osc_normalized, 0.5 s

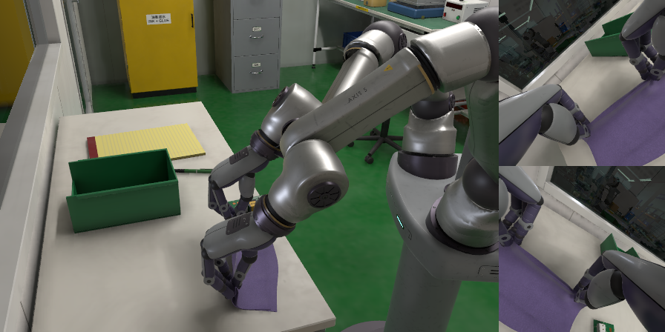R 527 279 49, -1 3 -100, 99 17 0, 0, tips 16 45 137, 23 58 139, 6 57 138, -12 53 134. L 511 450 50, 0 -3 -100, -100 0 0, 0, tips 17 -44 137, 23 -57 139, 6 -54 138, -12 -52 134. Camera 444 987 568, 6 -87 -49, -100 -7 0

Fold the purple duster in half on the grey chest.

[0.077, 0.008, -0.137, 0.000, 0.000, 0.000, 1.00, 0.000, 0.000, 0.000, 0.000, 0.000, 0.000, 0.000, 0.000, 0.000, 0.000, 0.000, 0.000, 0.077, 0.005, -0.140, 0.000, 0.000, 0.000, 1.00, 0.000, 0.000, 0.000, 0.000, 0.000, 0.000, 0.000, 0.000, 0.000, 0.000, 0.000, 0.000]
